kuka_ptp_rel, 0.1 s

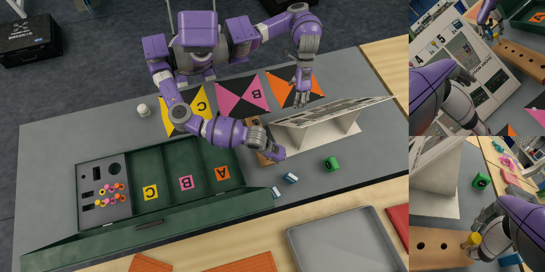R joints 130 -2 -83 57 91 -61 -3, 610 179 88, 0 0 -100, 46 89 0, 28, tips 15 26 124, 24 68 125, 6 70 125, -10 40 66. L joints 120 107 -57 132 99 -73 18, 380 359 152, 0 0 -100, -98 17 0, 96, tips 15 12 123, 21 -106 124, 4 -106 125, -13 -107 122. Torso joints 256. Base. Camera 815 -153 1022, -37 8 -93, 26 97 -2

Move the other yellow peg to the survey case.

R: GRIP(20.6)
R: SET_thumb({thumb_x 0.0, thumb_y 1.3, thumb_z 0.0})
R: SET_index({index_x 0.0, index_y -1.5, index_z 0.0})
R: SET_middle({middle_x 0.0, middle_y -1.2, middle_z 0.0})
